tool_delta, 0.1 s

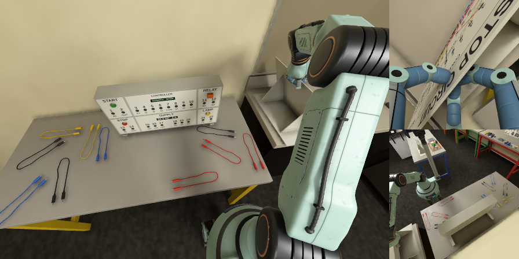R 503 455 596, 48 87 10, -85 49 -19, 0, tips 0 -13 132, 5 2 133, -5 2 133. Base. Head -9 54. Camera 762, 0 81 58, 100 0 0

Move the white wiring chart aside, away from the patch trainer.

R500514500500500500512t500516489i477488477m523488476 E501500
